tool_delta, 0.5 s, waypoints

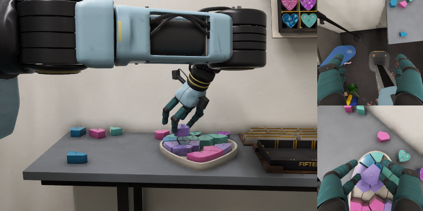R 54 257 936, -34 86 38, 75 0 66, 53, tips 19 -35 131, 19 35 131, -19 27 131, -19 -28 131. L -518 -17 790, 4 98 19, 98 0 -19, 112, tips 19 66 131, 19 -66 131, -19 -66 131, -19 66 131. Base. Camera 1197, 0 22 98, 100 1 0

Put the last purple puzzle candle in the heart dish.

R441539477499499501499t500500500i500500500m500489497r500511498 L500500500 B500500500
